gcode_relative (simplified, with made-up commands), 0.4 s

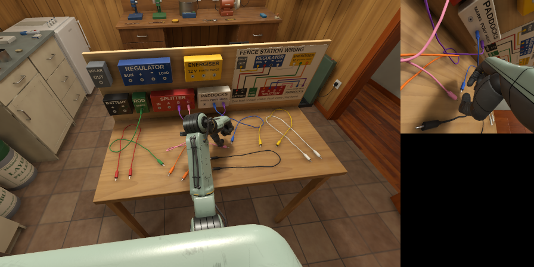R 214 592 54, 44 -13 -89, 44 89 9, 11, tips 22 35 129, 23 77 131, 8 53 89, -14 48 80. Base. Head 83 48. Camera 39 78 682, 8 66 -74, 99 -12 0

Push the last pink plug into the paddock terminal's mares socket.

G91 G1 X-0.3 Y-5.7 Z-15.1 A-5.5 B-1.0 C4.9 S11.0
